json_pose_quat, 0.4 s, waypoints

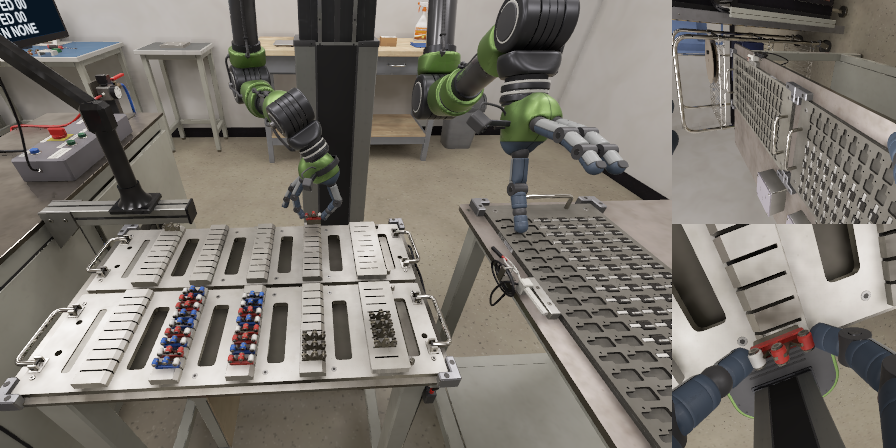R 353 -78 67, 0 -13 -99, -24 -96 12, 59, tips 0 -27 145, 12 24 149, -12 74 147. L 671 221 303, 88 0 -47, -47 0 -88, 126, tips 0 75 145, 12 -74 147, -12 -74 147. Base. Camera 987 -71 512, -79 6 -61, 6 100 2
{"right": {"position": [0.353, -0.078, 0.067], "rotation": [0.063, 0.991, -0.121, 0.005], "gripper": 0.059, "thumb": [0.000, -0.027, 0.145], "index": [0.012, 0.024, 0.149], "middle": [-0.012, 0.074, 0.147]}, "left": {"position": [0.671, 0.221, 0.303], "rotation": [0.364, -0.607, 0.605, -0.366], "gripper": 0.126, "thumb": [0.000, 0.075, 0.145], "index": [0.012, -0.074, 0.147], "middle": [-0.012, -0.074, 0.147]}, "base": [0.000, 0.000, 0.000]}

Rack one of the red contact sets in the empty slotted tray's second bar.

{"right": {"position": [0.353, -0.077, 0.058], "rotation": [0.063, 0.990, -0.125, 0.005], "gripper": 0.044, "thumb": [0.000, -0.023, 0.144], "index": [0.012, 0.020, 0.149]}, "left": {"position": [0.670, 0.221, 0.303]}}
